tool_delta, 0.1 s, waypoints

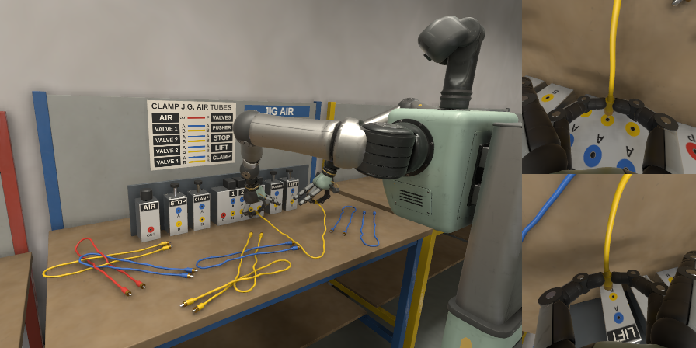R 254 444 1263, -29 95 13, -84 -19 -51, 6, tips 0 -15 127, 23 102 130, 0 9 129, -23 100 131. L 1 483 1214, 15 92 37, -80 33 -50, 6, tips 0 14 128, 23 -103 129, 0 -11 130, -23 -103 129. Base. Camera 527, 1 25 97, 100 -4 0

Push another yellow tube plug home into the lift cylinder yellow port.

R491498492494501498494t500517489i500501499m500473479r500505495 L500500500500500501494t500483488i500499499m500527479r500499499 B500499500
